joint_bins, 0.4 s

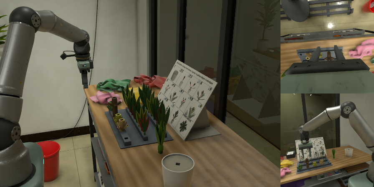R joints -63 30 -10 86 6 65 51, 356 463 223, 0 0 -100, 0 100 0, 46. Torso joints 505. Base. Camera 230 -918 703, 26 89 -37, 96 -29 -2

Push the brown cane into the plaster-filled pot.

155 165 129 86 133 133 104 107 128 128 128 128
